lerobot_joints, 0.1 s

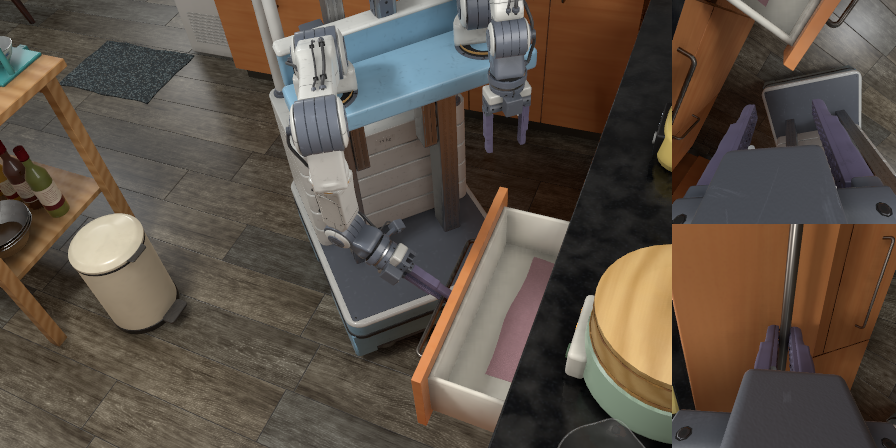R joints 15 70 123 126 65 -103, 704 -113 754, 59 60 -54, -38 -38 -84, 10. L joints -18 9 139 0 32 11, 540 101 943, 0 0 -100, -11 -99 0, 56. Torso joints 696. Camera 1457 -400 1889, -67 9 -74, 31 94 -16
{"right_j1.pos": 14.6, "right_j2.pos": 69.8, "right_j3.pos": 123.3, "right_j4.pos": 126.4, "right_j5.pos": 64.6, "right_j6.pos": -102.6, "right_grip.pos": 12, "left_j1.pos": -18.0, "left_j2.pos": 9.4, "left_j3.pos": 138.5, "left_j4.pos": 0.0, "left_j5.pos": 32.1, "left_j6.pos": 11.5, "left_grip.pos": 70, "t1.pos": 696.3}

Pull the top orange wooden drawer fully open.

{"right_j1.pos": 28.1, "right_j2.pos": 70.6, "right_j3.pos": 128.2, "right_j4.pos": 116.8, "right_j5.pos": 64.1, "right_j6.pos": -109.8, "right_grip.pos": 0, "left_j1.pos": -21.9, "left_j2.pos": 14.0, "left_j3.pos": 132.4, "left_j4.pos": 0.0, "left_j5.pos": 33.7, "left_j6.pos": 4.5, "left_grip.pos": 65, "t1.pos": 696.2}
